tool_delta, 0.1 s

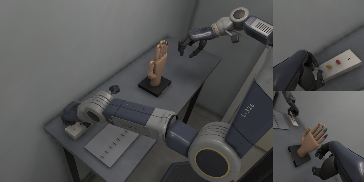R 262 482 752, -28 96 3, -96 -28 1, 30, tips 15 24 124, 24 69 125, 6 69 125, -10 40 66, -21 39 59. L -155 614 454, -4 99 10, 84 8 -53, 7, tips 18 -31 106, 18 -63 108, 7 -44 74, -10 -40 66, -22 -39 60. Base. Camera 650, 6 69 72, 100 -9 0

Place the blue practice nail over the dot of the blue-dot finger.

R500500500500500500501t500500500i500500500m500500500r500500500l500500500 L499500502500500500501t500500500i500499501m500500500r500501500l500499500 B500500500
